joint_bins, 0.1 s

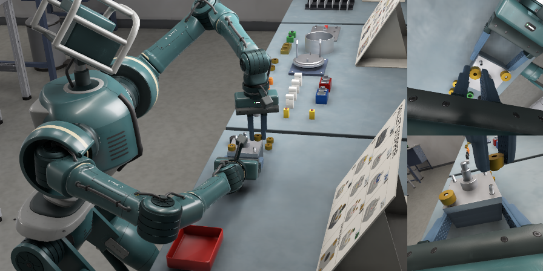R joints 83 25 -101 103 -34 13 -68, 398 143 26, -4 95 -30, 100 4 0, 84. L joints -48 146 57 103 122 -77 163, 437 155 102, 0 0 -100, -95 -30 0, 20. Torso joints 279. Base. Camera 796 -1417 943, -27 84 -46, 96 27 -7

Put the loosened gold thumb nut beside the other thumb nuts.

128 128 128 128 128 128 128 171 124 123 128 121 124 124 120 0 128 128 128 128
